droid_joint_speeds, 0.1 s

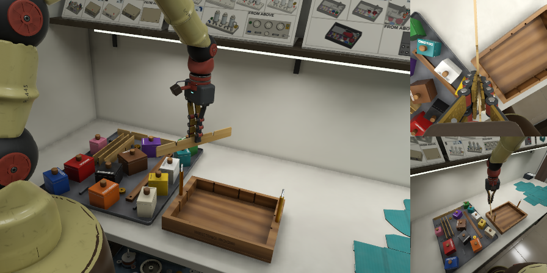R joints -10 16 25 93 1 46 19, 596 103 1083, 0 1 -100, -16 -99 0, 3. Torso joints 330. Base. Camera -55 -549 1545, 65 61 -45, 71 -70 6

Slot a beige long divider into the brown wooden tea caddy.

[0.20, 0.00, 0.00, 0.00, -0.02, 0.04, 0.54, 1.00, 0.000, 0.000, 0.000, 0.00]
